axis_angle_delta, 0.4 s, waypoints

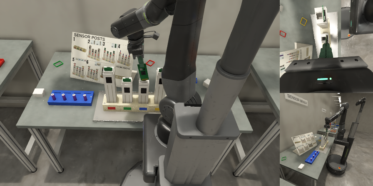R 339 145 330, 0 -19 -98, -100 0 0, 1. Base. Camera -431 152 926, 70 0 -72, 2 -100 2

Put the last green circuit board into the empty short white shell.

position: -0.1 0.1 -0.9; rotation: 0.77 0.64 -0.03 0.5; gripper: 0.0
base: 0.0 0.0 0.0
